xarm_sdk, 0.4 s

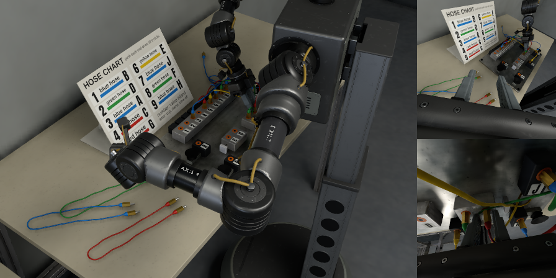R 249 -149 72, -50 6 -87, -13 -99 0, 22. L 385 436 329, 30 -81 -50, -94 -34 0, 40. Base. Camera -114 1291 1232, 26 -70 -67, -93 -36 1
right.set_servo_cartesian([249.2, -149.3, 71.9, 179.9, 29.9, -7.4])
right.set_gripper_position(173)
left.set_servo_cartesian([385.4, 436.1, 328.6, -179.7, -60.0, -70.4])
left.set_gripper_position(313)
base.move(0.0, 0.0, 0.0)

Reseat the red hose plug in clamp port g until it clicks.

right.set_servo_cartesian([248.7, -149.4, 69.9, 180.0, 29.8, -7.4])
right.set_gripper_position(3)
left.set_servo_cartesian([385.5, 436.1, 328.6, -179.7, -60.0, -70.4])
